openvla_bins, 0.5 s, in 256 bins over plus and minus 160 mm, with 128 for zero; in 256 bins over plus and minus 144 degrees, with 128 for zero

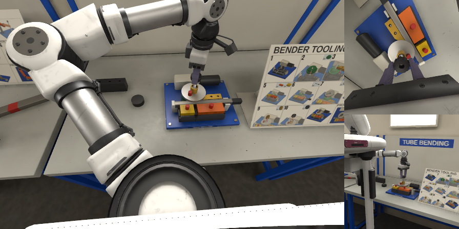R 87 -138 527, -1 56 83, -28 79 -54, 39. Base. Head -4 56. Camera 514, 0 -56 -83

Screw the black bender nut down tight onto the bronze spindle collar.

129 129 130 128 128 128 60 128 128 128 128 128
